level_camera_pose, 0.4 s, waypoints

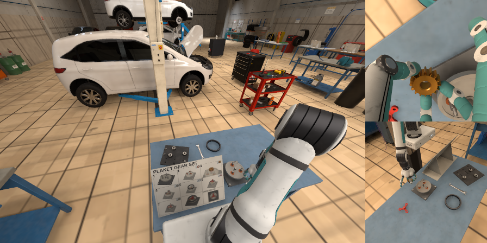R 442 789 372, 0 100 0, -29 0 96, 39, tips 0 -27 146, 89 -29 145, 16 22 146, -17 23 146, -89 -29 145. Base. Camera 883, 0 63 78, 100 0 0
R611697343500600500471500596039t500500500i500500500m500500500r500500500l500500500 B500500500

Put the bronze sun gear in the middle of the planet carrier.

R608695347499600500433500575025t500510496m495493496r505494497
